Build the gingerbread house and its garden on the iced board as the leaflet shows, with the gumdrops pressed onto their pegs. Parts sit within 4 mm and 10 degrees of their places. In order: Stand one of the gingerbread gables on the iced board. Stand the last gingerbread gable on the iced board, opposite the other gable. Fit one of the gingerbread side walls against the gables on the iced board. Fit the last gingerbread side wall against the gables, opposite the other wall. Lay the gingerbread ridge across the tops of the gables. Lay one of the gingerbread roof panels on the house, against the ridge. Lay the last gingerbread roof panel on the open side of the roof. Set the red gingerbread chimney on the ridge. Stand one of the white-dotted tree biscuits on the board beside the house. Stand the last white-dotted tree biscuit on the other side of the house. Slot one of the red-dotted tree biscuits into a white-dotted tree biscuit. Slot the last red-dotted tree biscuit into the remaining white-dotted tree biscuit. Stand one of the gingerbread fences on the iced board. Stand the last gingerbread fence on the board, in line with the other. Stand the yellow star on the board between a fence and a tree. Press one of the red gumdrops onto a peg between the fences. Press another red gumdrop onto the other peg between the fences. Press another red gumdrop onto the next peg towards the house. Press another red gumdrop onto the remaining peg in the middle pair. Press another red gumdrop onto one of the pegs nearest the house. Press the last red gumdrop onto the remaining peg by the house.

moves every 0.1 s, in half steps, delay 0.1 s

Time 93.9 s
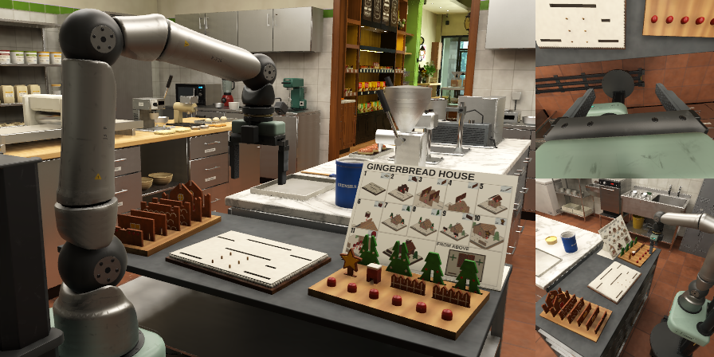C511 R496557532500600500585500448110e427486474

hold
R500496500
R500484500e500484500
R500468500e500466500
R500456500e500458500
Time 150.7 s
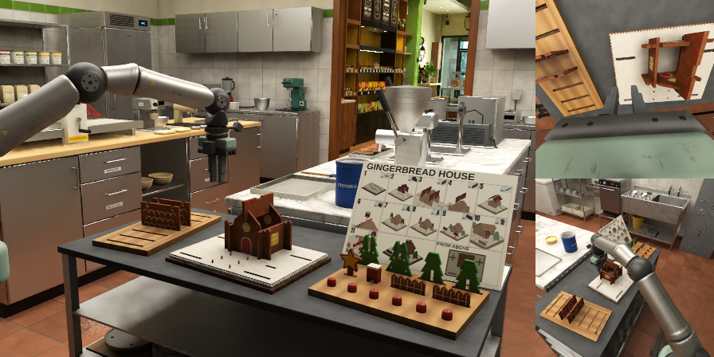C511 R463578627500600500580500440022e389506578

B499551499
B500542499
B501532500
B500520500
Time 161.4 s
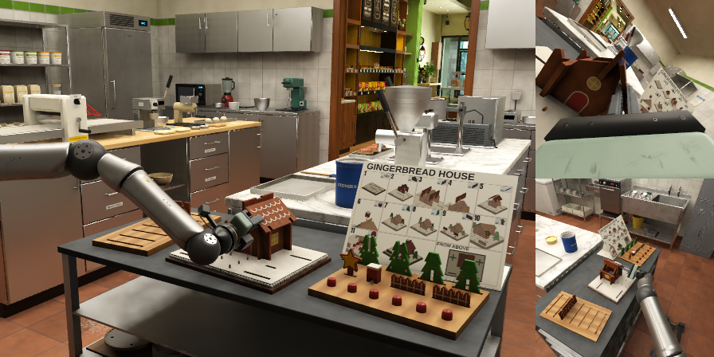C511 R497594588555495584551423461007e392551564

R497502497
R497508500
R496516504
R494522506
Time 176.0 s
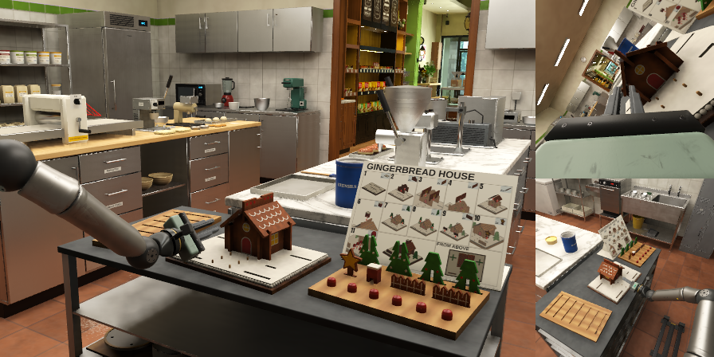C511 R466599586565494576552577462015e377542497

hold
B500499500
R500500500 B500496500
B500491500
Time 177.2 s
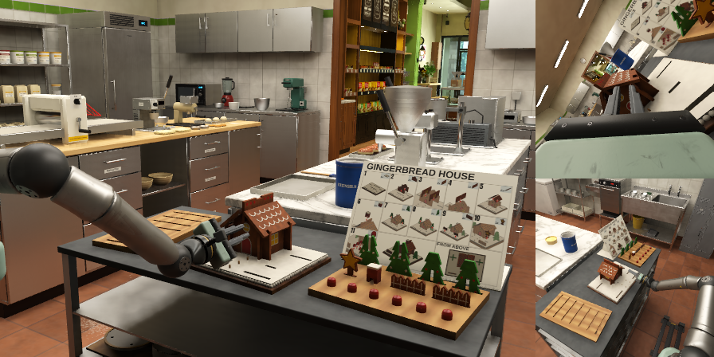C511 R489599572565494576552577462015e398543484

B500441501
B500438501
B500435501
B500433501
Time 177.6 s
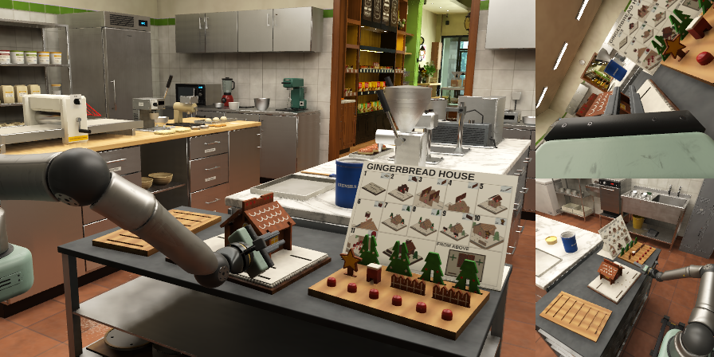C511 R512599558564494576552577462015e420543470

B500431501
B499430501
B499429501
B500430501
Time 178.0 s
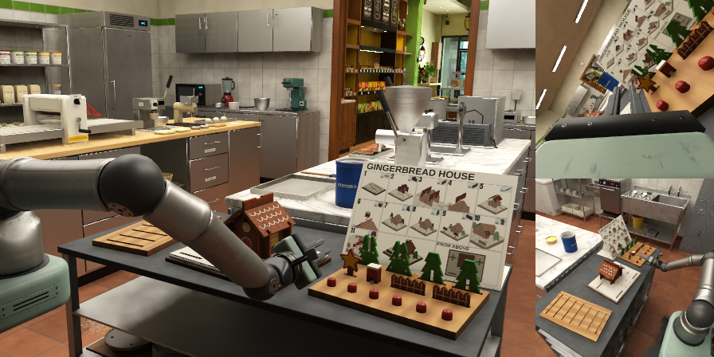C511 R539599542564494576552577462015e446542455

B500431501
B499432501
B499433501
B500436501
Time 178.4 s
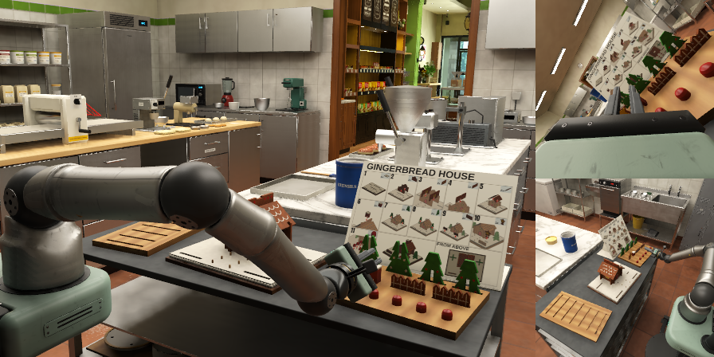C511 R565599527564494577552577462015e473542438

B499439501
B499443501
B499447501
B499452500
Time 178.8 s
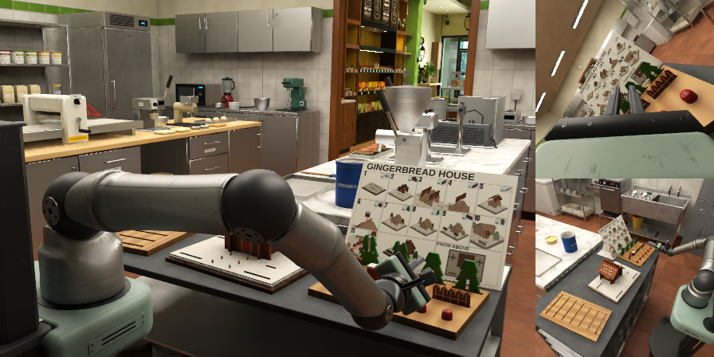C511 R588599513564494577552577462015e497543424

B500457500
B500462501
B499468501
B499474500
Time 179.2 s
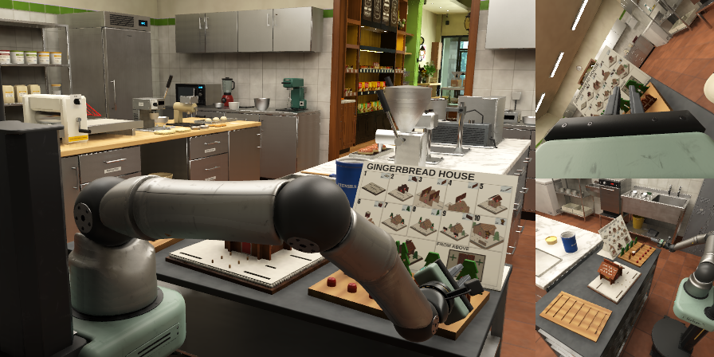C511 R604599504564494577552577463015e514543414

B500480500
B500486500
B500493500
hold
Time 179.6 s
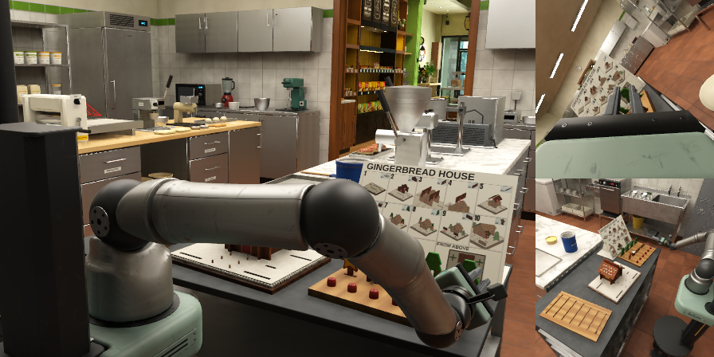C511 R611599500564494577552577463015e522543409

hold
hold
hold
R493496510493492496500
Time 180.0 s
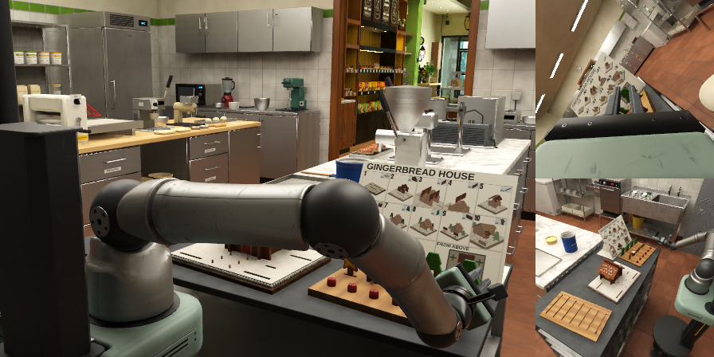C511 R610599500564494577552577463015e522543409

R485492519486484491500
R479486530478478488500
R473484536471472484531
R470484539469468482500
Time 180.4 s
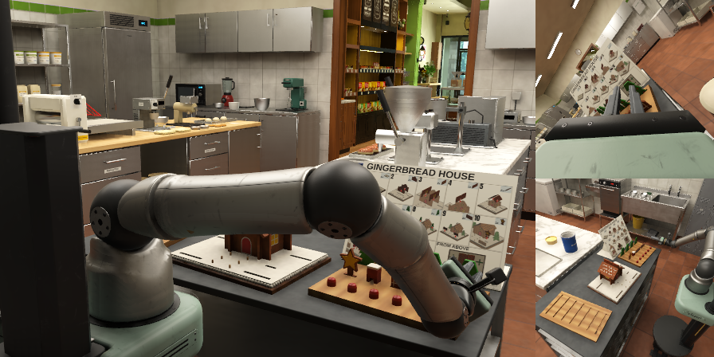C511 R607596505552500585563567461015e523537412

R469486540468466481500
R468486541468466481500
R468486541468466481500
R466488540468466481500
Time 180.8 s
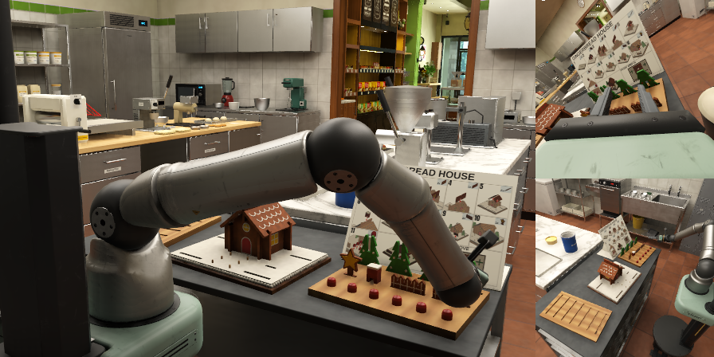C511 R600593514530516594581547466046e524525422

R466488540468466481500
R468490539468466481500
R468492539467466482500
R468494539467466482500
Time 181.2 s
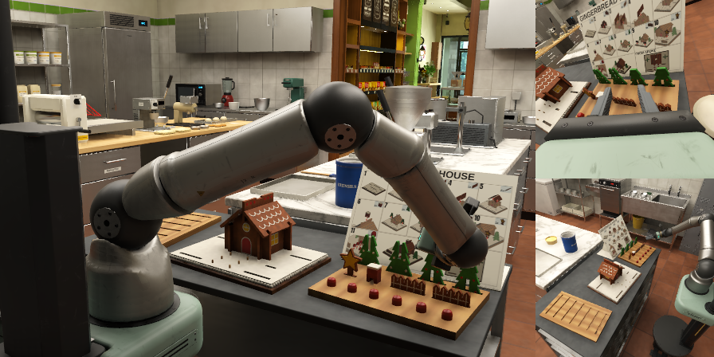C511 R592591522509537593594526480046e524513435

R468496539467466479500
R469498537467468479500
R469498537468468481500
R469502537468466481500
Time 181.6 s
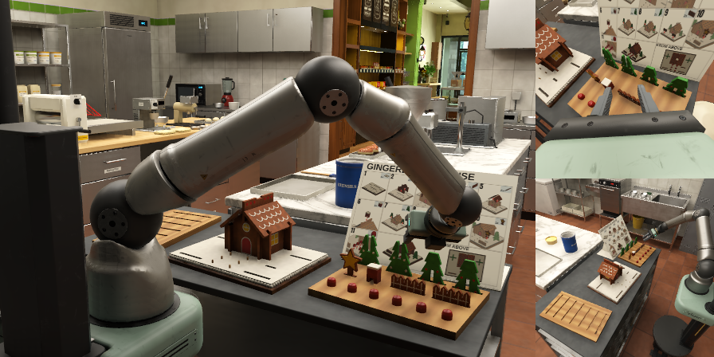C511 R585590531494559581600508501046e522504450

R471504536468466481500
R471508536467466482500
R471512533467466482500
R471516533467466479500
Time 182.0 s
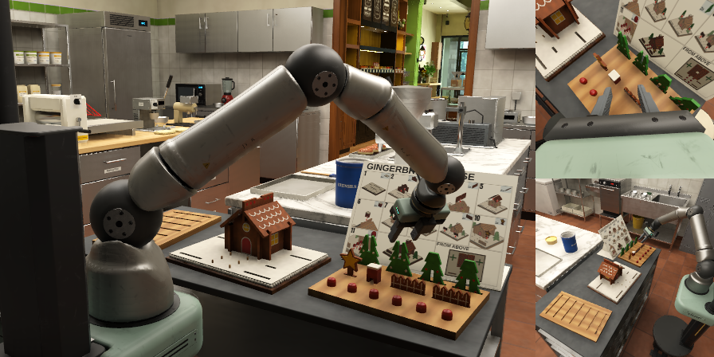C511 R578591539485578560596497527046e519499465

R473518533467468479500
R475520532468468481500
R476522530468466481500
R478524529467466479500
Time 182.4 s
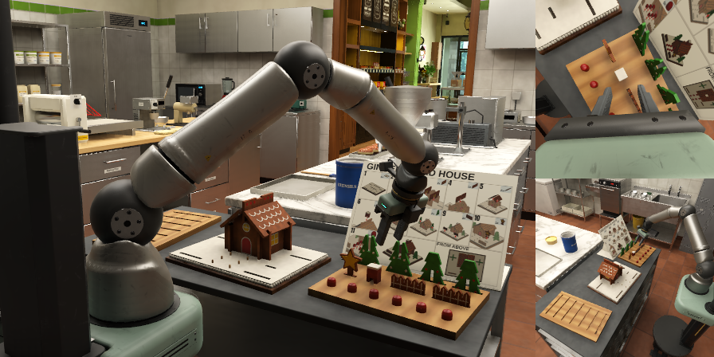C511 R572596546486593535585493552046e514497481

R478526529467466479500
R481528523469470482500
R487526518472474485500
R493522512479478487500
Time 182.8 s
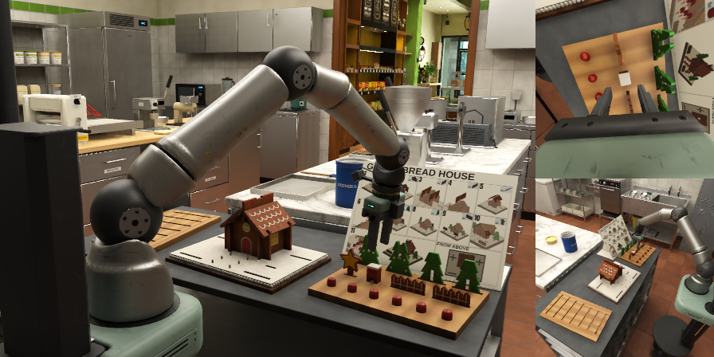C511 R568601552495599509569497573046e509498496

R496518507486486491500
R497510500493494496500
R500504500
hold
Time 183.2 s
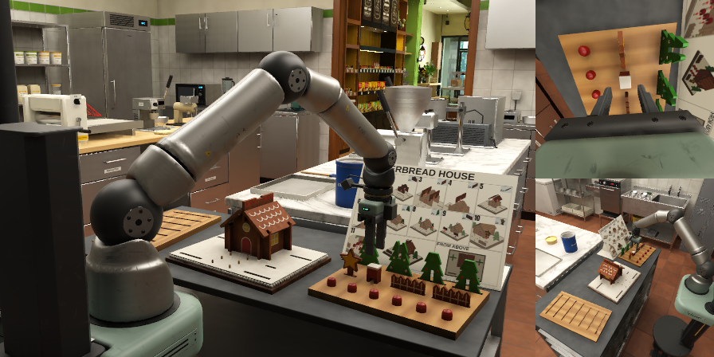C511 R567605553500600500561500579046e507500503

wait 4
R497500500
hold
hold
hold
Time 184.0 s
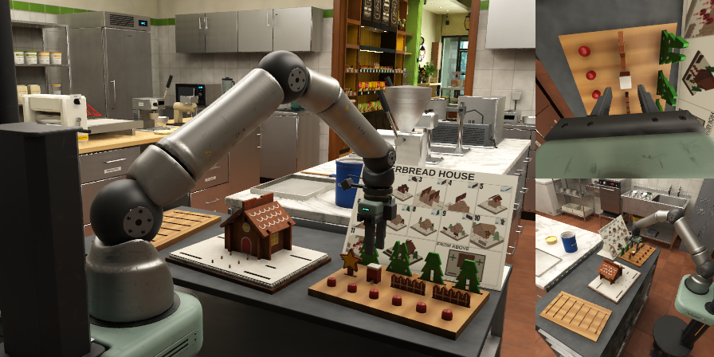C511 R567605553500600500562500579046e507500503

R503522500
R503544500
R501552501
R500548500
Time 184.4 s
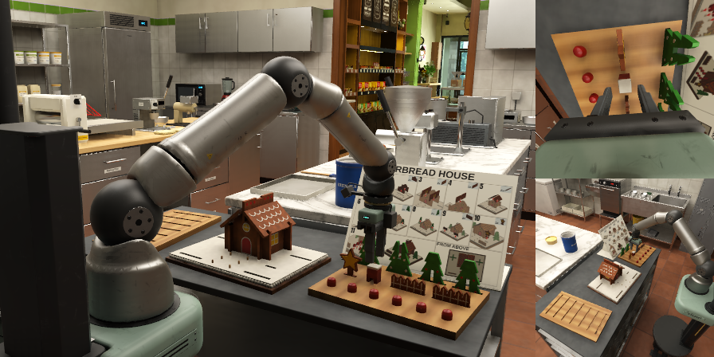C511 R567611553500600500562500579046e508503504

R500538500
R500526500
R500512500
hold
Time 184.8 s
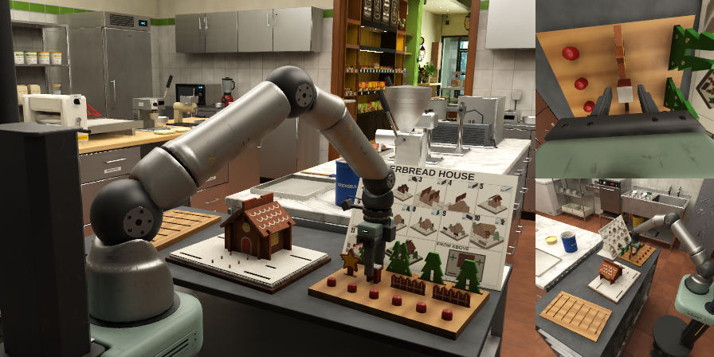C511 R567618553500600500562500579046e511507505

hold
R500500500500500500474
hold
hold
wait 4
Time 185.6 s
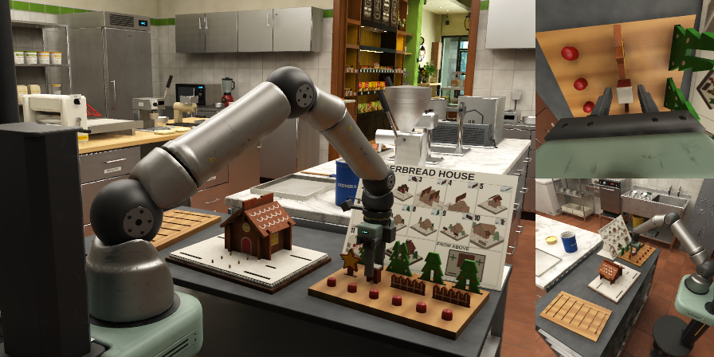C511 R567619553500600500562500579038e511508505

hold
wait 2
R500478500
R500454500
R500432500
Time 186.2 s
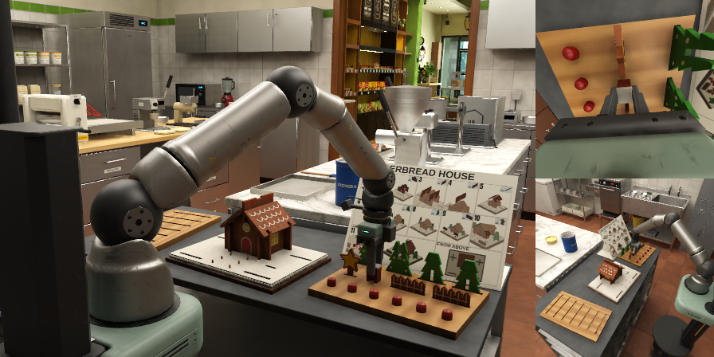C511 R567617553500600500562500579025e510507505

R500424500
R499434499
R500454500
R501476501
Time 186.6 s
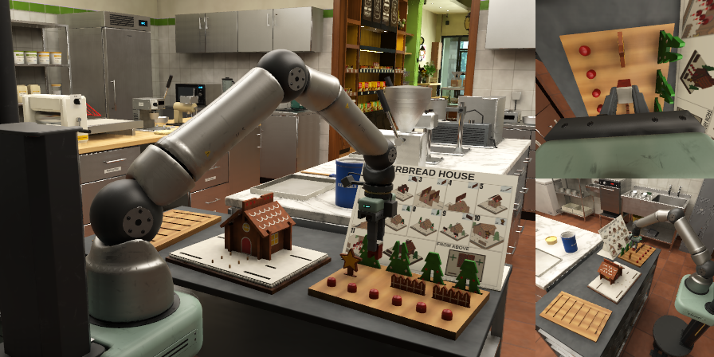C511 R567602553500600500562500579025e506499502

hold
hold
hold
B500498500
B500491500
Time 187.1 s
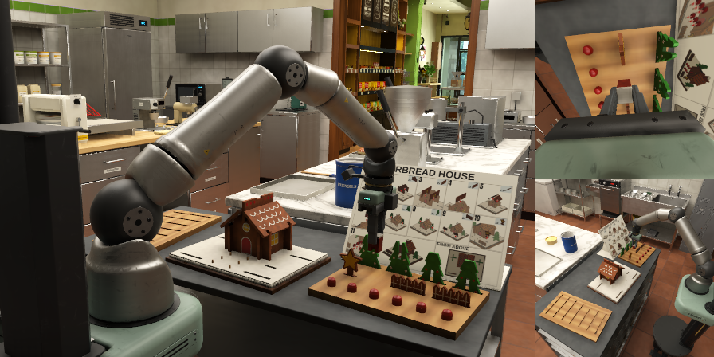C511 R567599553500600500562500579025e506498501

R501500499 B500486500
B499490500
hold
hold
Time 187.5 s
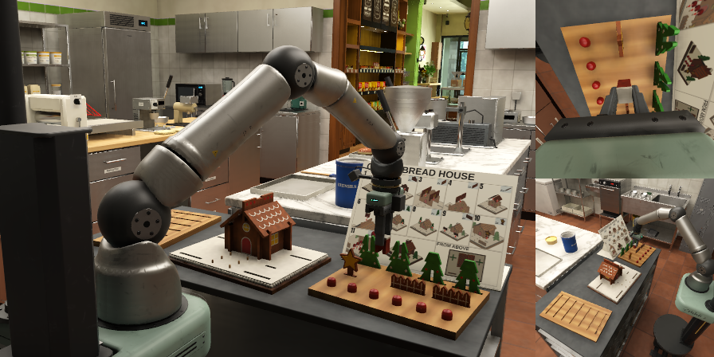C511 R571599550500600500562500579025e509498499

hold
hold
hold
hold
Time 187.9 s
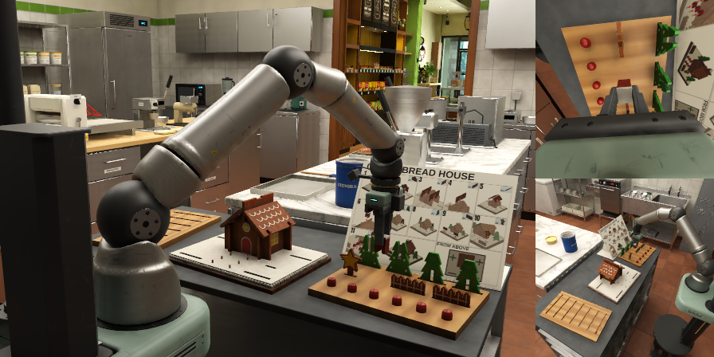C511 R571598551500600500562500579025e509498499

R484494512
R464486526
R446478539
R436474549501500499500
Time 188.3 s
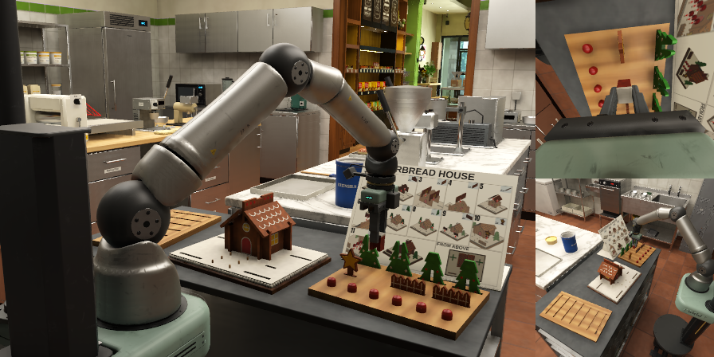C511 R567597554500600500562500579025e507496500

R430470554
R423470556501498499500
R422470557504498499500
R423468558
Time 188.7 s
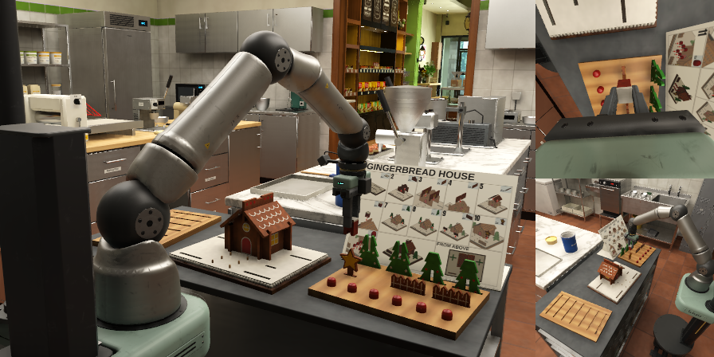C511 R552591565502600501561498579025e498491504

R425468557501500499500
R425470557503500497500
R425470557503498497500
R426468558503498497500
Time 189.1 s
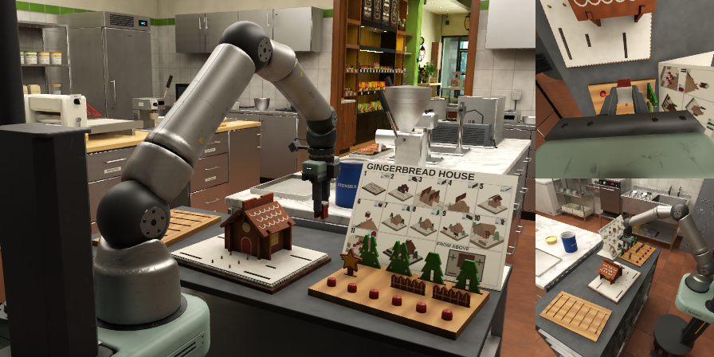C511 R534584578503600504561495579025e488486507

R423468558504500499500
R422470557504500499500
R423470558
R425472560503498497500
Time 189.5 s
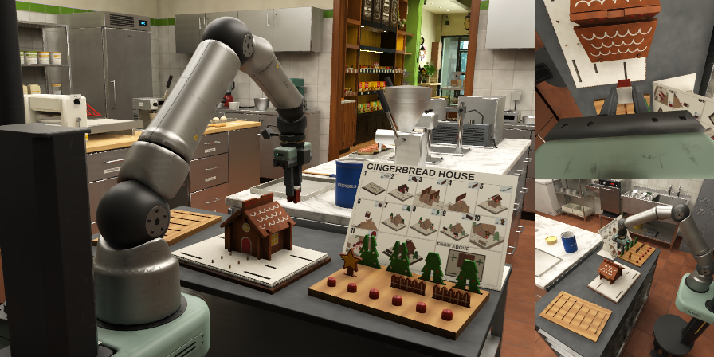C511 R517577591505600507560492579025e480485511

R425478557
R428482554501500499500
R446496542
R467506523
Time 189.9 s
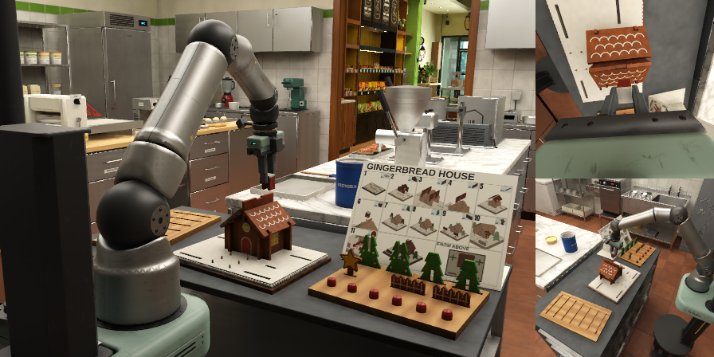C511 R500571604506599508560490580025e473486516

R486508511
R494506505
R499504501
R500502500
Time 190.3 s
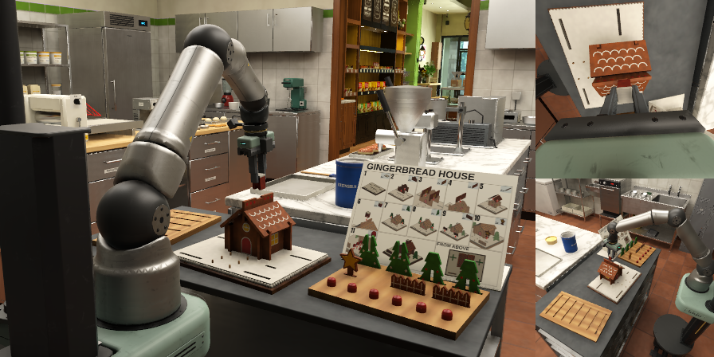C511 R496573607506599508560490580025e471488519

hold
hold
R501520499
R501538499
R500540500
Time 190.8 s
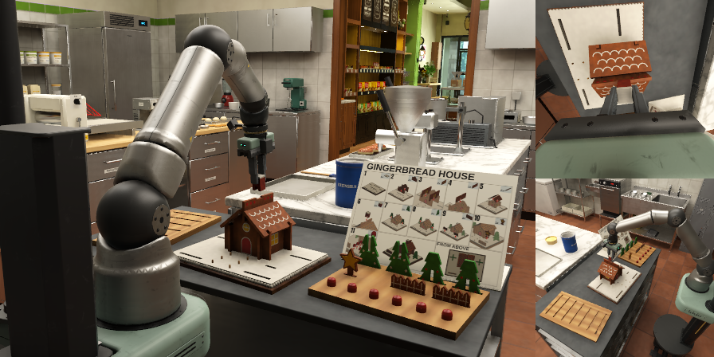C511 R496575607506599508560490580025e471488519

R500528500
R497516497
R496508496
R497504497494500503500
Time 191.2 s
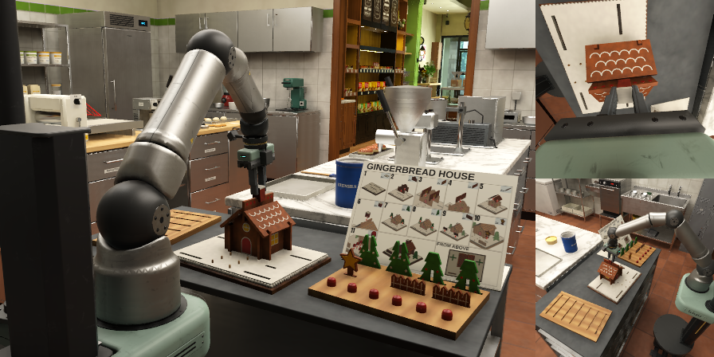C511 R496581607506599508560490580025e472490521

R501504501488500508500
R503506503488500508500
R501504501493500507500
R500502500496500504500
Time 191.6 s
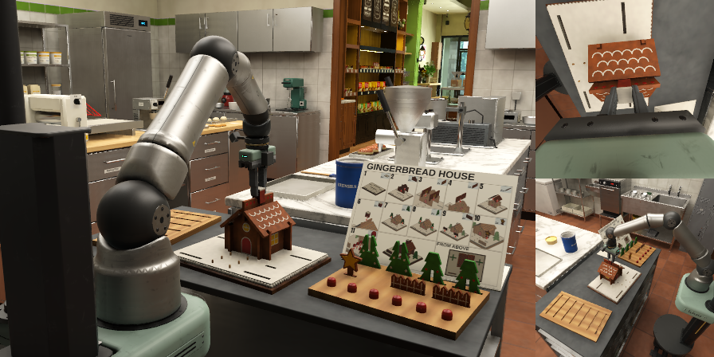C511 R496583607502600502560497580025e474493523

hold
hold
R501500499500500500515
hold
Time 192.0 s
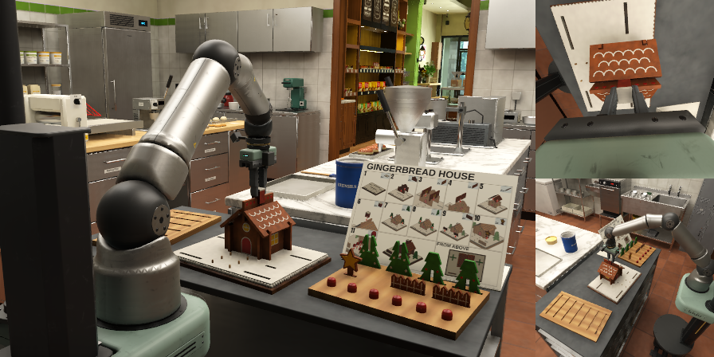C511 R496583607500600500560500580025e474494524

hold
hold
R500498500
R501482501
R503464500
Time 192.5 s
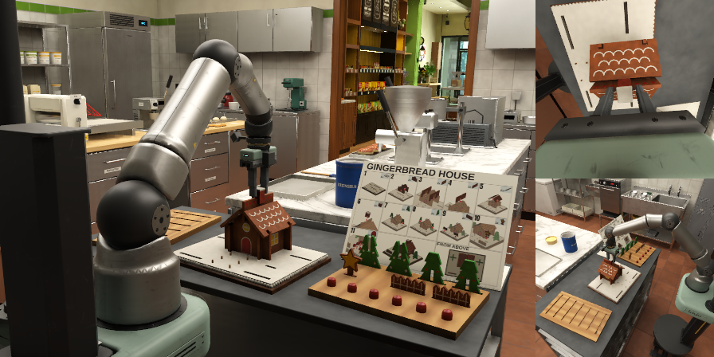C511 R496582607500600500560500580040e474494524

R514464495
R529474490
R553484480
R574494471500500500483
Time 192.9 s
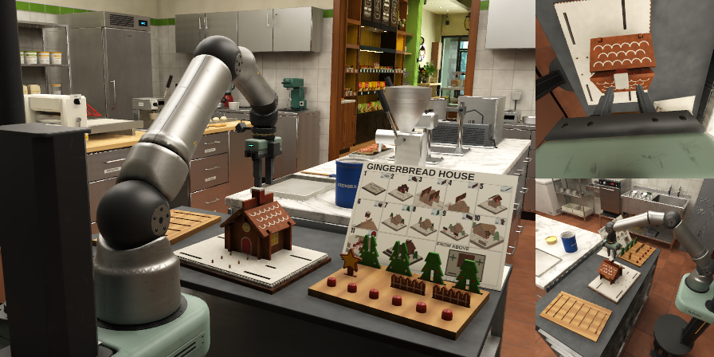C511 R501575606500600500560500580040e475493522

R590508467
R596518465
R597524463500502500500
R597528463
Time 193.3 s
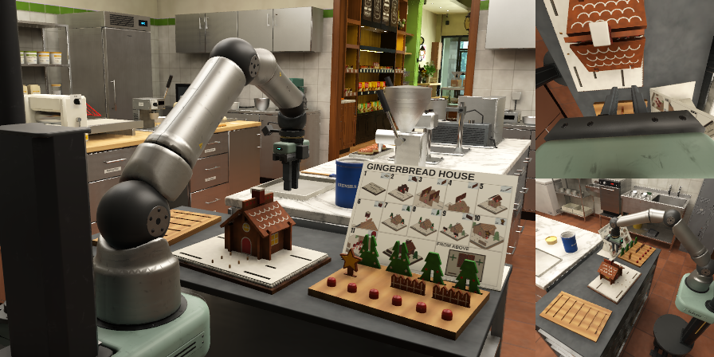C511 R521577598500600500560500580023e483494519

R596530465
R596530465
R596530465
R596532465
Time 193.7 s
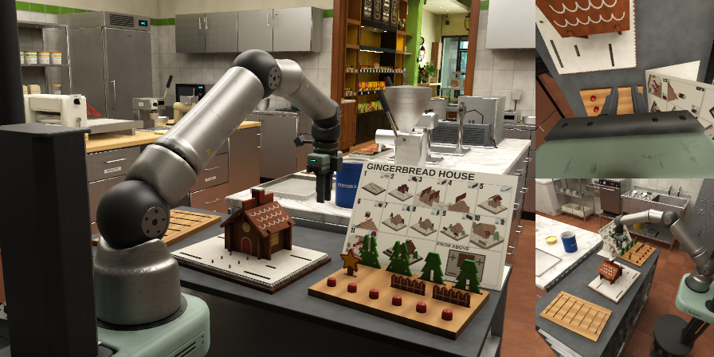C511 R542584590500600500561500579023e494499517

R594534466
R592536466501502499500
R577538471
R560538476
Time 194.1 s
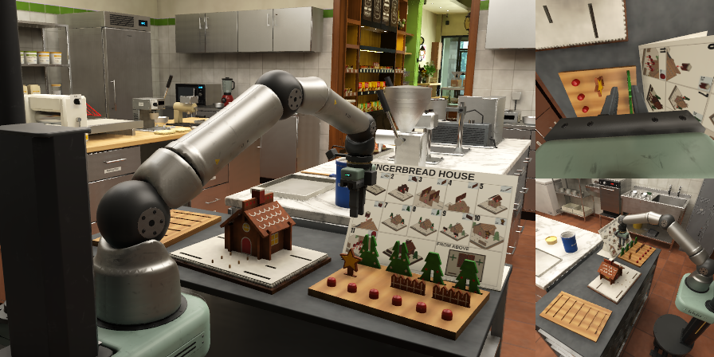C511 R563592582500600500561500579023e505509515

R534530487500500500500
R514518495
R503506500
R500502500
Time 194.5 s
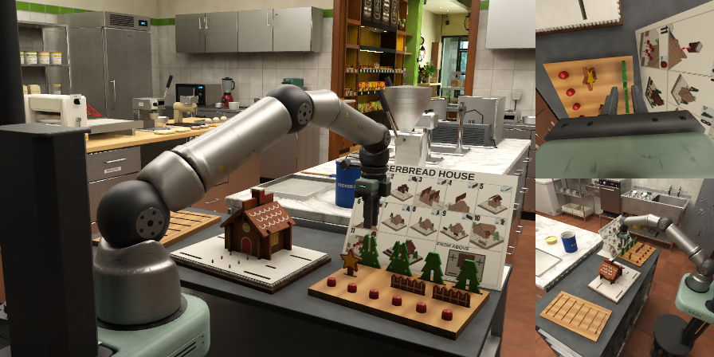C511 R570597580500600500561500579023e510516515

hold
hold
R499522501
R500544503
R501554501
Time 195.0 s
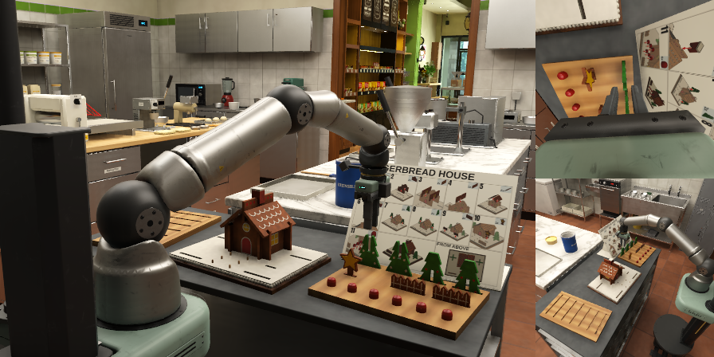C511 R570599580500600500561500579023e511517515

R500550500
R500540500
R500528500
R500514500
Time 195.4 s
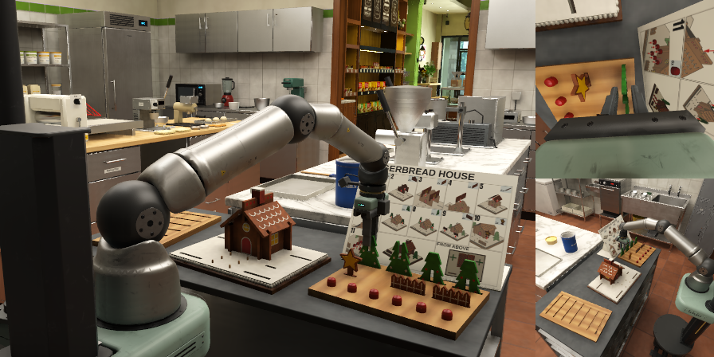C511 R570610580500600500561500579023e512522517

hold
R500500500
R500500500500500500485
hold
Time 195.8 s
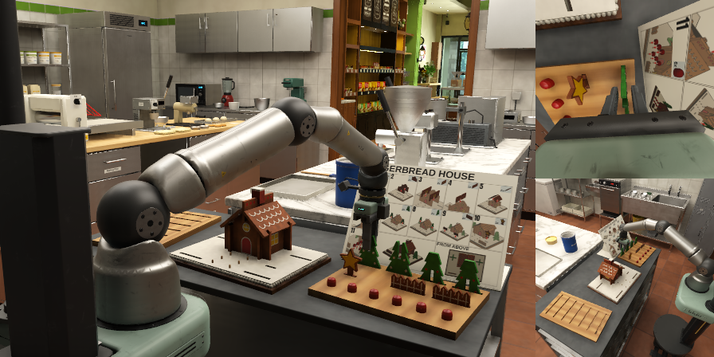C511 R570612580500600500561500579023e512522517

R500500500
hold
hold
hold
R500488500
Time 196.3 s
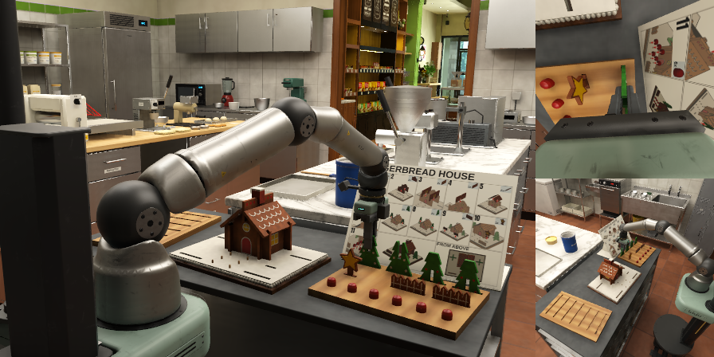C511 R570612580500600500561500579008e512523517

R500474500
R500460500
R499450501
R494436505
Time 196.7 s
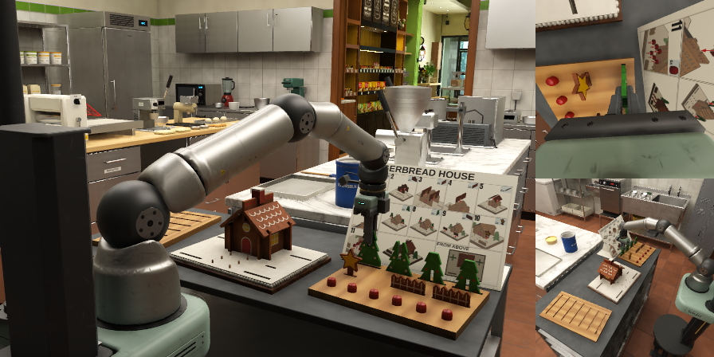C511 R570607580500600500561500579008e512520516

R487424512
R475418523
R464422534
R453430544500500497500
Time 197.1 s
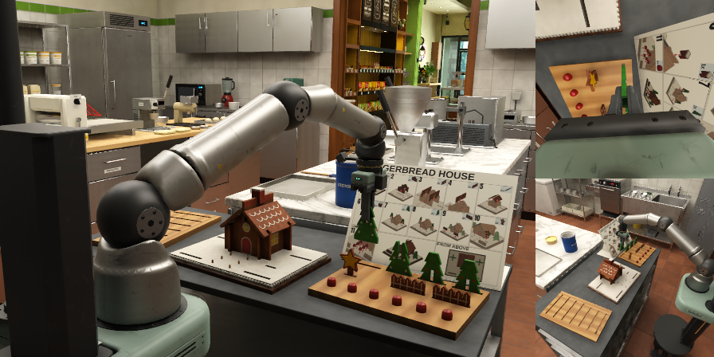C511 R567590583500600500561500579008e508514516

R446438553500500494500
R439446557502500496500
R436454560502498496500
R434458562502498496500
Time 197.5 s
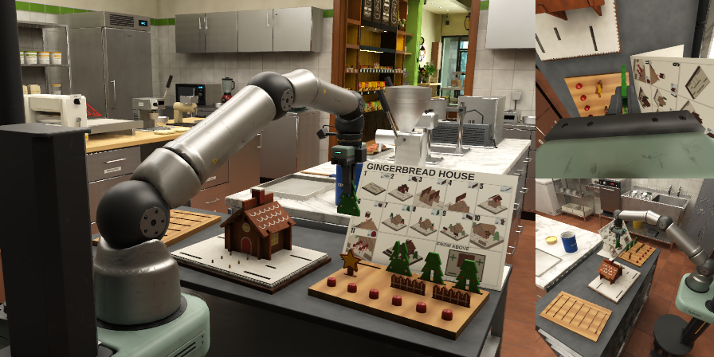C511 R555576594503600501561497579008e500510520

R430462563502500496500
R426468561502500496500
R422472557502500496500
R418476553502500496500
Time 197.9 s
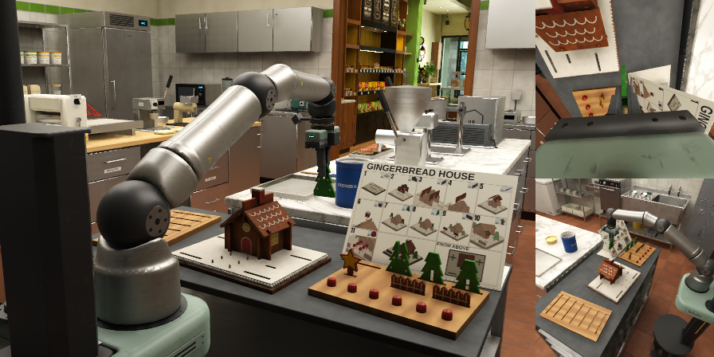C511 R539567608507600502561494579008e491510528

R414480548502498496500
R411486542502498496500
R408490537502500496500
R406496531502500496500
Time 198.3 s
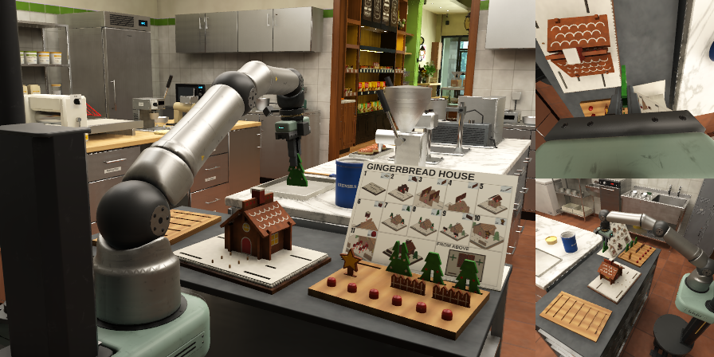C511 R520563619510599503560491580008e481510533

R404502527500498497500
R403508522500498497500
R405516518502500496500
R408526513502500496500
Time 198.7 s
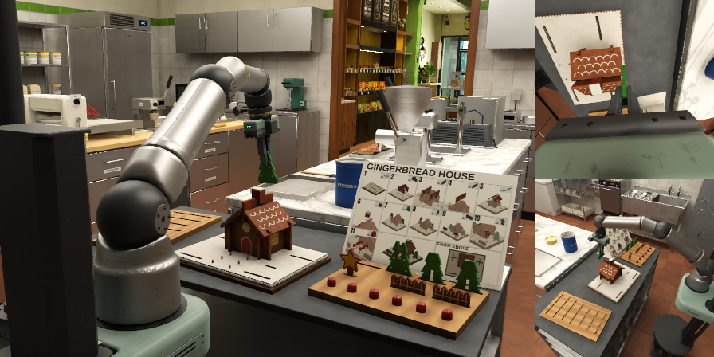C511 R498563625513599504559489580008e470506535

R416538513502500496500
R426554512502500496500
R436566511502500496500
R452578507500498497500
